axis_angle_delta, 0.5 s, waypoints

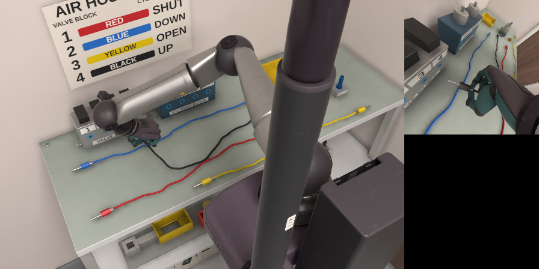R 541 165 46, 15 11 -98, 7 -99 -10, 0, tips 17 35 106, 19 55 108, 6 45 63, -10 43 56, -22 42 51. Base. Camera -266 365 964, 60 -30 -74, -47 -88 -3

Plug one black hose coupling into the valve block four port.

position: 2.0 -1.1 -0.7; rotation: 0.05 0.07 -1.00 3.8; thumb: 0.1 0.6 -0.2; index: 0.1 -0.6 -0.3; middle: 0.0 -0.1 0.0; ring: 0.0 0.0 0.0; little: 0.0 0.0 0.0
base: 0.0 0.0 0.0
